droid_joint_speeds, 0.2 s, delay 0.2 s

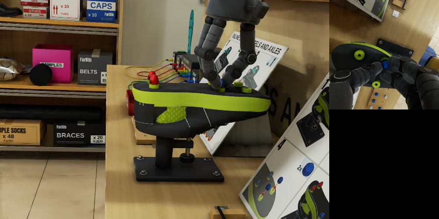R joints 149 24 -130 98 -76 55 -46, 699 -164 211, -10 3 -99, -95 -29 8, 2, tips 0 -15 177, 15 17 178, -15 2 175. Torso joints 325. Base. Camera 473 -968 359, 14 96 -26, 99 -13 7

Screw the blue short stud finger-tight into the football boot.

[0.08, -0.01, -0.11, 0.04, 0.19, 0.02, 0.84, 1.00, 0.000, 0.000, 0.000, 0.000, 0.000, 0.000, 0.000, 0.000, 0.000, -0.003, 0.000, 0.000, 0.00]
